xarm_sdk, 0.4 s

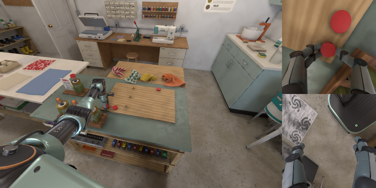R 51 -300 640, -18 -4 -98, 61 78 -15, 126, tips 0 -75 146, 12 74 147, -12 74 147. L 573 509 889, 0 0 -100, -84 -54 0, 34, tips 0 25 145, 12 -27 146, -12 -25 146. Base. Camera 129 31 1588, 67 26 -69, 37 -93 0
right.set_servo_cartesian([51.4, -299.7, 639.6, -171.6, -6.5, 141.0])
right.set_gripper_position(850)
right.move_thumb(0.0, -74.9, 145.6)
right.move_index(11.5, 73.7, 146.7)
right.move_middle(-11.5, 73.7, 146.7)
left.set_servo_cartesian([573.4, 509.2, 888.9, -179.9, 0.1, -57.6])
left.set_gripper_position(229)
left.move_thumb(0.0, 24.8, 144.8)
left.move_index(11.5, -27.1, 146.5)
left.move_middle(-11.5, -25.4, 146.1)
base.move(0.0, 0.0, 0.0)

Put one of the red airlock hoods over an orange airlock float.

right.set_servo_cartesian([51.5, -299.6, 639.6, -171.6, -6.4, 141.0])
right.move_index(11.5, 73.6, 146.8)
right.move_middle(-11.5, 73.6, 146.8)
left.set_servo_cartesian([571.5, 512.1, 913.4, -179.9, 0.1, -57.6])
left.set_gripper_position(130)
left.move_thumb(0.0, 14.0, 141.4)
left.move_index(11.5, -16.3, 143.4)
left.move_middle(-11.5, -16.7, 144.1)
